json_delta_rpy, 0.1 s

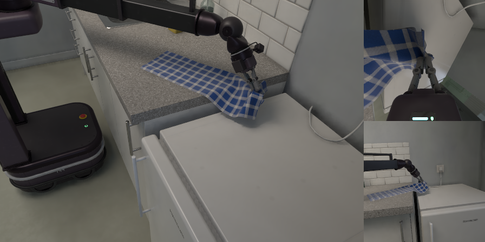R 695 -886 961, 24 -57 -79, 31 -73 61, 2. Camera 152 -1450 1473, 34 67 -66, 90 -43 3

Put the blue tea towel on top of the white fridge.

{"arm": {"position": {"x": -15.6, "y": -15.8, "z": 0.8}, "rotation": {"roll": 0.3, "pitch": -0.2, "yaw": -3.4}, "grip": 0.00}}
